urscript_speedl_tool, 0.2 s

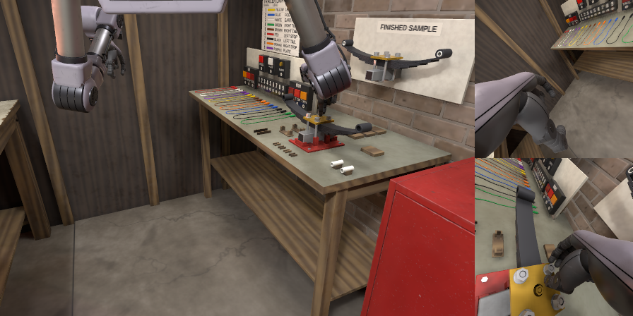R 339 368 1258, 1 100 0, 31 0 95, 24, tips 15 27 124, 22 67 125, 5 67 125, -11 40 66, -27 38 60. L -450 210 1208, 0 100 0, 0 0 -100, 38, tips 15 -10 115, 24 -82 117, 5 -43 74, -11 -40 66, -27 -38 59. Base. Camera 1353, 0 41 91, 100 1 0

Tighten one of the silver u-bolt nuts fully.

speedl(in_tool([-0.002, 0.003, 0.004, 0.01, 0.02, -1.39]), a=5) # right
rq_move(189) # right
set_thumb([0.000, 0.000, 0.000]) # right
set_index([0.000, 0.000, 0.000]) # right
set_middle([0.000, 0.000, 0.000]) # right
set_ring([0.000, 0.000, 0.000]) # right
set_little([0.000, 0.000, 0.000]) # right
speedl(in_tool([0.000, 0.000, 0.000, 0.00, 0.00, 0.00]), a=5) # left
rq_move(155) # left
set_thumb([0.000, 0.000, 0.000]) # left
set_index([0.000, 0.000, 0.000]) # left
set_middle([0.000, 0.000, 0.000]) # left
set_ring([0.000, 0.000, 0.000]) # left
set_little([0.000, 0.000, 0.000]) # left
set_base([0.000, 0.000, 0.00])
